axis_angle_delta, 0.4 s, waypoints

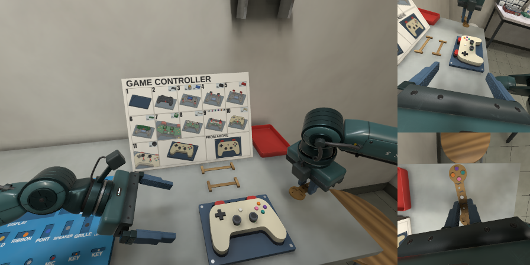R 416 -288 64, 12 -27 -96, -92 -39 0, 19. L 330 67 99, 14 -85 -50, -99 -16 0, 110. Base. Head 0 36. Camera 117 0 449, 81 0 -58, 0 -100 0

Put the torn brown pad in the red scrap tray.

right position: 4.2 -0.8 0.8; rotation: -0.03 0.01 1.00 16.0; gripper: 1.3
left position: -0.3 2.3 2.0; rotation: -0.41 0.48 -0.77 0.1
base: 0.0 0.0 0.0
